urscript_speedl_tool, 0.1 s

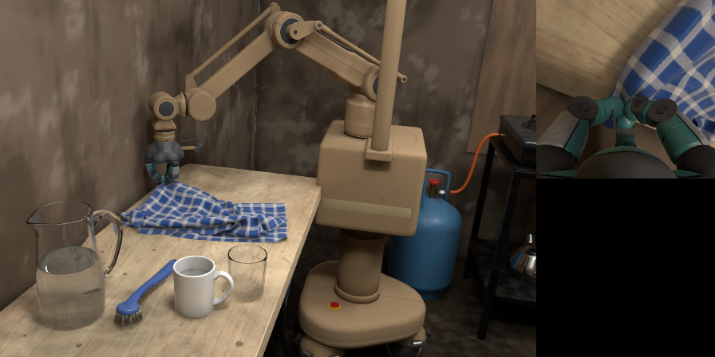R -281 532 1394, 0 100 0, -23 0 -97, 1, tips 0 -14 115, 7 4 112, -9 5 113. Camera 592, 1 35 94, 100 -4 0

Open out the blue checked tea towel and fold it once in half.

speedl(in_tool([-0.003, 0.023, -0.049, 0.00, 0.00, 0.00]), a=5)
rq_move(255)
set_thumb([0.000, 0.000, 0.000])
set_index([0.000, 0.000, 0.000])
set_middle([0.000, 0.000, 0.000])
